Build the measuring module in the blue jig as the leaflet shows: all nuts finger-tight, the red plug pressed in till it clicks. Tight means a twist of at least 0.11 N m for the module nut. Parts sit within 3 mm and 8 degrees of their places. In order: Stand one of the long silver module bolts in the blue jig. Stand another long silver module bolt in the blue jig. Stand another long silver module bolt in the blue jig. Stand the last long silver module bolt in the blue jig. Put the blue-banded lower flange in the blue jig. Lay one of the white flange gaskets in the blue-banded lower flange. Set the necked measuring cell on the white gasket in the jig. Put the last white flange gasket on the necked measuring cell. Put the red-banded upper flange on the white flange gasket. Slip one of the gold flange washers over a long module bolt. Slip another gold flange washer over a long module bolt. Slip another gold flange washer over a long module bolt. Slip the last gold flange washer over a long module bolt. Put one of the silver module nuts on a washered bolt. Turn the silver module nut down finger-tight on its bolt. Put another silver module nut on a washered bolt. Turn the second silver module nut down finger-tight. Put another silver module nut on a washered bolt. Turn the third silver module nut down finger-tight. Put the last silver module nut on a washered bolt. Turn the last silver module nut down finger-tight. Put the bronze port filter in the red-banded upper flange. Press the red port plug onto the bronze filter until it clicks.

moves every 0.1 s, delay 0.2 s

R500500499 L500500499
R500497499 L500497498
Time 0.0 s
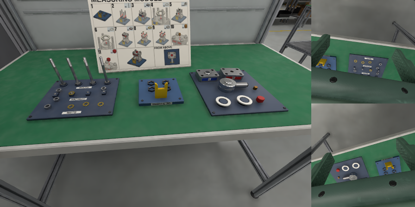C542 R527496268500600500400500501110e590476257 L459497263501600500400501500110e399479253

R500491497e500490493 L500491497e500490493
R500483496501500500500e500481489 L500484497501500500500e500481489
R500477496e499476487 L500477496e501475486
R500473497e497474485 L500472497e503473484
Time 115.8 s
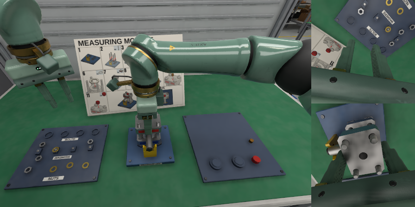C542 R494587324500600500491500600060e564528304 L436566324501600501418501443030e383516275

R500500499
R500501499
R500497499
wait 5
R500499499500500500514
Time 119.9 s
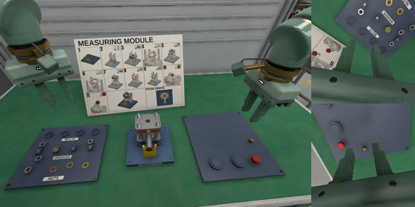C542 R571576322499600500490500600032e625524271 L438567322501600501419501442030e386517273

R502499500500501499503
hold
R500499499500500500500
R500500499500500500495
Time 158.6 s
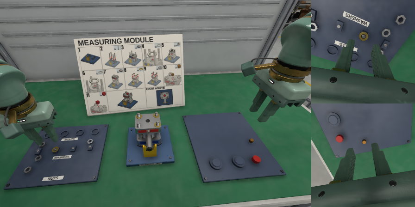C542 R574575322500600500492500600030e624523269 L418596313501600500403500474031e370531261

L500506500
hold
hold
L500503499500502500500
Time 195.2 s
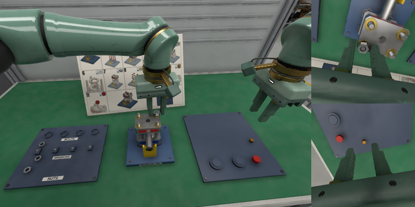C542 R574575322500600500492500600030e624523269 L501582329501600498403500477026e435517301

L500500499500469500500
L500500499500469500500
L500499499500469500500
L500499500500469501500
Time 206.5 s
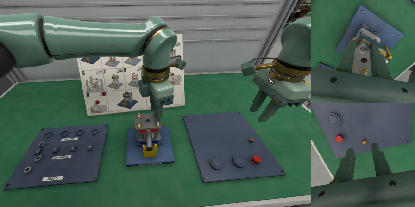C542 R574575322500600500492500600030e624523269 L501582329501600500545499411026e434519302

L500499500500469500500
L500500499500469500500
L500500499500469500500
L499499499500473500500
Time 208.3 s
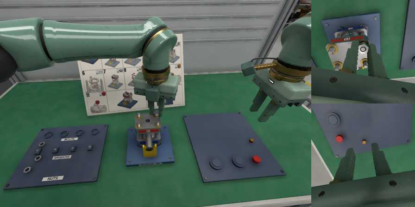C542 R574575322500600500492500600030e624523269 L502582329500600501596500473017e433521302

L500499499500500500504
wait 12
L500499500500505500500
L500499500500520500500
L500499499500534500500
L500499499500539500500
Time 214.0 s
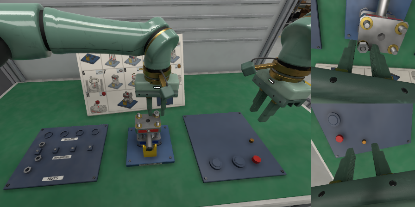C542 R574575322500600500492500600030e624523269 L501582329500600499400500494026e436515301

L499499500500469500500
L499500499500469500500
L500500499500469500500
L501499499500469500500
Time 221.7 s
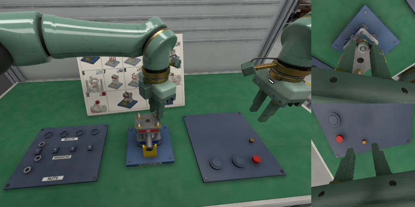C542 R574575322500600500492500600030e624523269 L501582329501600500556499417021e434518302

L500499499500500500495
hold
L500499499500500500495
L500499499500500500504
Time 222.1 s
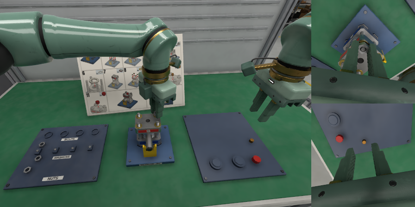C542 R574575322500600500492500600030e624523269 L501582328501600500556499417016e434518302

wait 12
L500499499500502500500
L500499499500507500500
L500499499500513500500
L500499499500515500500
L500499499500516500500
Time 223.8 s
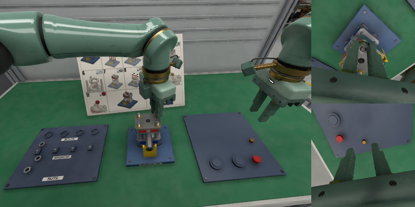C542 R574575322500600500492500600030e624523269 L501582328501600500550499414016e434518302

L500499499500516499500
L500499499500515499500
L500499499500515500500
L500499499500516500500
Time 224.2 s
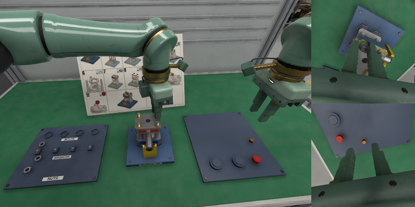C542 R574575322500600500492500600030e624523269 L501582328501600500529499404016e434518301

L500499499500516500500
L500499500500515499500
L500499500500515499500
L500499499501515499500
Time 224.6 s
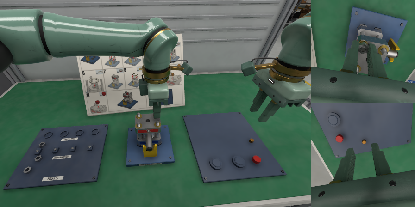C542 R574575322500600500492500600030e624523269 L501582328501600500505500400016e435517301

L500499499501515500500
L500499500500515500500
L500499500500515500500
L500499499501516500500
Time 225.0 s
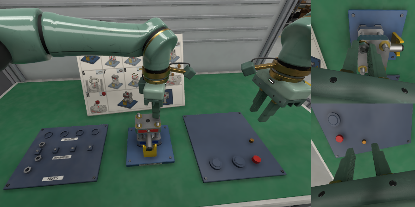C542 R574575322500600500492500600030e624523269 L501582328501600500483500401016e435517301

L500499499501516499500
L500499500500513499500
L500499500500507500500
hold
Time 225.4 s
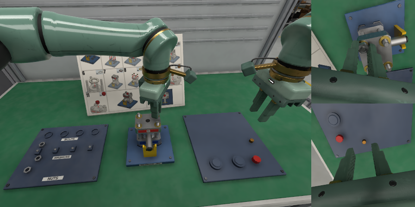C542 R574575322500600500492500600030e624523269 L501582329502600500461500408016e435516301

hold
hold
L500499499500509499500
L500499499500522499500
L500499499501530500500
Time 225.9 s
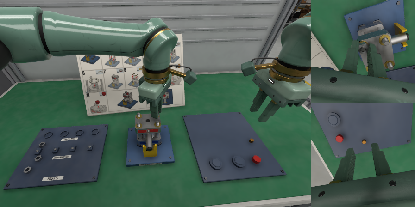C542 R574575322500600500492500600030e624523269 L501582329501600499457500410016e435516301

L500499499501531500500
L500499500501531499500
L500499500500531499500
L500499500500531500500
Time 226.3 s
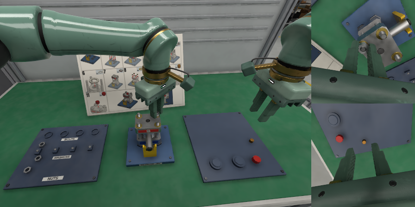C542 R574575322500600500492500600030e624523269 L501582329502600499426501433016e435516301

L500499499501531500500
L500499499501531499500
L500499500500531499500
L500499500500530499500
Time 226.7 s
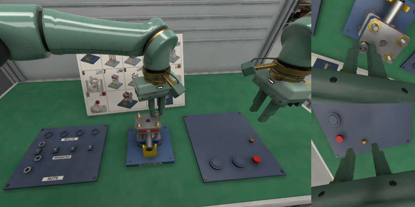C542 R574575322500600500492500600030e624523269 L501582329501600499404501473016e435515301

L500499500501530499500
L500499499501522499500
hold
L500499500500502500500
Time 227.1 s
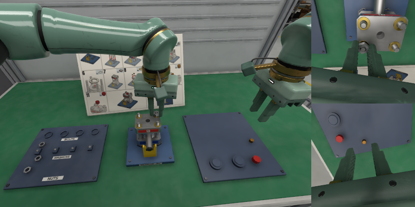C542 R574575322500600500492500600030e624523269 L501582329502600498402502519016e435515301

hold
hold
L500499499500500500515
L500499499500500500510
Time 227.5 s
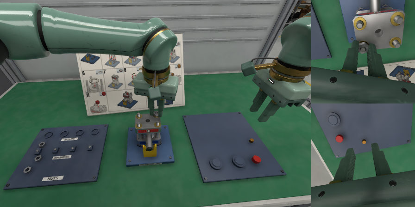C542 R574575322500600500492500600030e624523269 L501582329502600498404502527016e435515301

hold
L500500500
hold
hold
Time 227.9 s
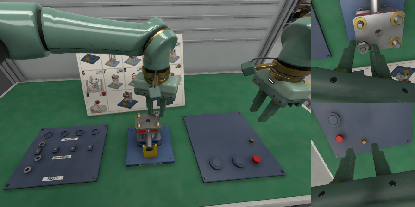C542 R574575322500600500492500600030e624523269 L501582329502600498404502527026e435514301

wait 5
L499499499500496500500
L500499499500485500500
L500499499500474500500
L500500499500469500500
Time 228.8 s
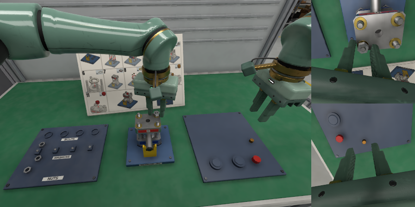C542 R574575322500600500492500600030e624523269 L501582329502600498402502522026e435515301

L500500500499469500500
L500500500499469500500
L500500500500469501500
L500499500500469501500
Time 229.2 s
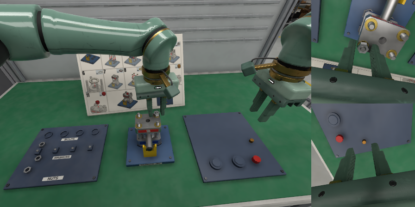C542 R574575322500600500492500600030e624523269 L501582329502600498403502477026e435515301

L500499500500469500500
L500500499500469500500
L500500499500470500500
L500499499500470500500
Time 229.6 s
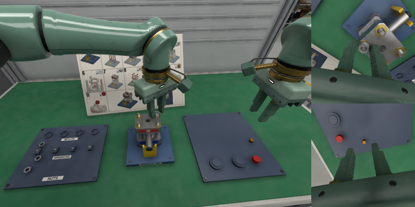C542 R574575322500600500492500600030e624523269 L501582329502600499423501436026e435516301

L500499499499469500500
L500500499499469500500
L500500499500469501500
L500499499500469501500
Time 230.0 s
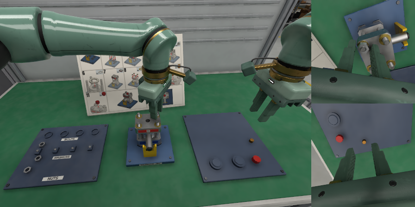C542 R574575322500600500492500600030e624523269 L501582329502600499460500408026e435516301

L500499500500469500500
L500499500500469500500
L499500500500469500500
L500500499500469500500
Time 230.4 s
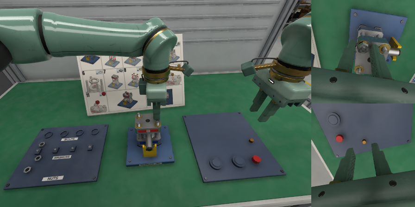C542 R574575322500600500492500600030e624523269 L501582329502600500506500400026e435517301

L500499499500469500500
L500499500499469500500
L499500500499470500500
L500500499500470501500
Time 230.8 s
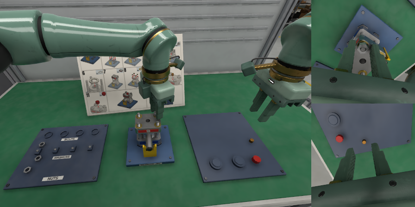C542 R574575322500600500492500600030e624523269 L501582329502600500550499413026e434517301

L500499499500469501500
L500499499500469500500
L500500500500469500500
L500500500500473500500
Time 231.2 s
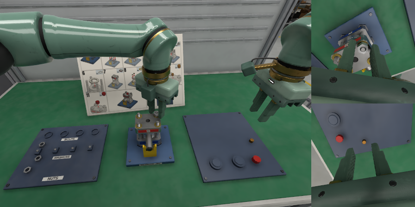C542 R574575322500600500492500600030e624523269 L502582329501600500583499445026e434518302

L500499500500485500500
L499499499500495500500
hold
hold
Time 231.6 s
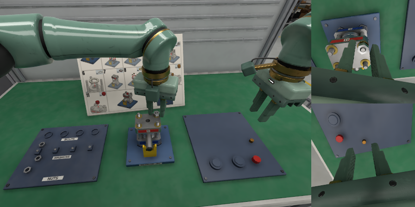C542 R574575322500600500492500600030e624523269 L502582329501600500596499473026e434519302

hold
L501499499
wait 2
L500500500500500500495
hold
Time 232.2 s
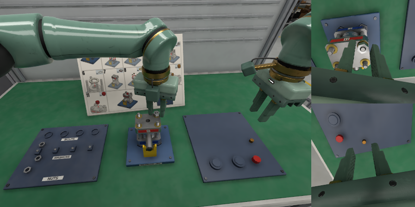C542 R574575322500600500492500600030e624523269 L502582329501600500596499473026e434519302

L500500499500500500495
hold
L500499499500500500495
hold
